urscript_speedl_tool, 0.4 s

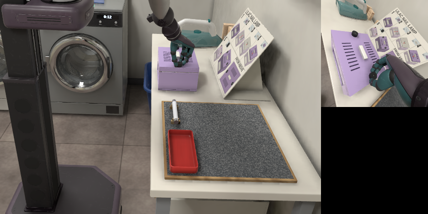R 103 562 1329, -1 100 0, 77 1 64, 18, tips 13 29 124, 23 61 124, 6 63 124, -10 43 56, -22 42 51. Base. Camera 685, 3 50 86, 100 -5 0

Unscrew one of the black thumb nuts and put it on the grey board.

speedl(in_tool([-0.003, -0.004, 0.000, 0.01, -0.02, -2.17]), a=5)
rq_move(247)
set_thumb([0.005, -0.001, 0.000])
set_index([0.000, 0.000, 0.000])
set_middle([0.000, 0.000, 0.000])
set_ring([0.000, 0.000, 0.000])
set_little([0.000, 0.000, 0.000])
set_base([0.001, 0.000, 0.001])
